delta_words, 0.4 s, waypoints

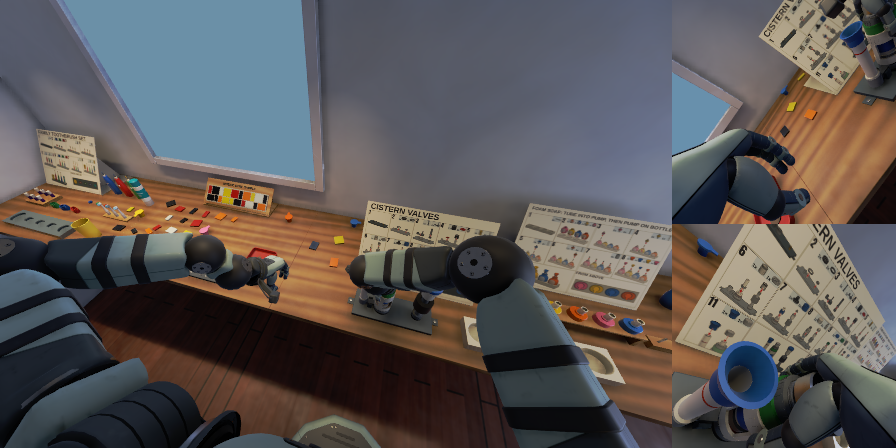R 158 631 357, 0 100 0, 75 0 66, 64, tips 12 0 104, 18 77 106, 3 76 105, -11 74 102. L -160 561 343, 0 100 0, -36 0 -93, 28, tips 13 -19 105, 20 -59 105, 5 -60 105, -8 -34 55. Base. Head 16 44. Camera 753, 0 70 72, 100 0 0

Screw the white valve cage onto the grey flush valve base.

R right 1 near 1 ccw 51 open 1t500500500i500501500m501502500r500504500 L right 1 near 1 tipaway 0 close 1t500500500i500500500m500499500r500500500 B500500500
